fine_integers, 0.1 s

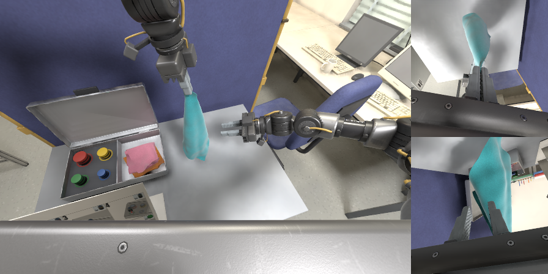R 497 -78 167, 13 93 -35, -99 14 0, 30. L 470 48 391, 9 -19 -98, 99 -10 11, 2. Base. Head 0 56. Camera 121 -1 673, 56 0 -83, 0 -100 0
49651,-7792,16715,-13372,15475,9367,3000,46955,4792,39084,21957,19560,-916,190,0,0,0,-19,9806

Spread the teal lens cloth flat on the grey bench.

49674,-7796,16702,-13374,15477,9366,3000,46840,4740,39068,22872,18537,-1050,0,0,0,-1,-21,9806
